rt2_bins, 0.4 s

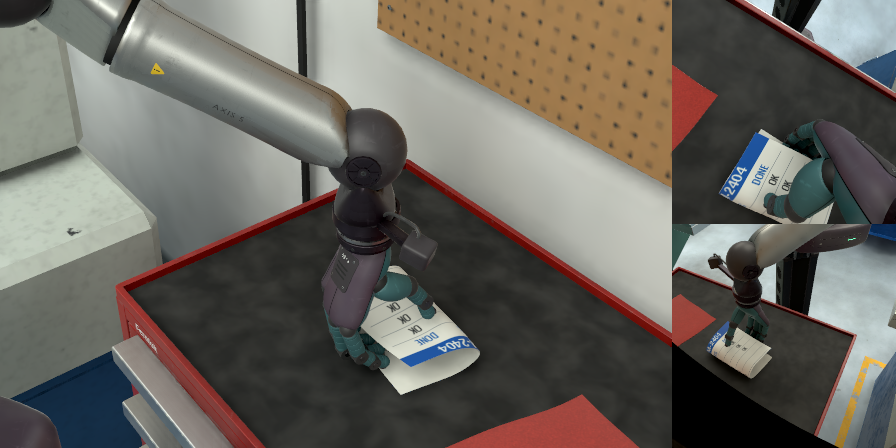R 400 -364 36, 33 -54 -77, -42 65 -63, 55, tips 15 13 124, 21 84 125, 4 81 125, -12 82 122, -28 84 110. Camera -317 -375 720, 79 9 -60, 12 -99 1

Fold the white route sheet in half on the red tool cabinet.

0 123 136 130 121 124 129 111 128 128 128 128 126 128 128 128 128 128 128 128 128 128 128
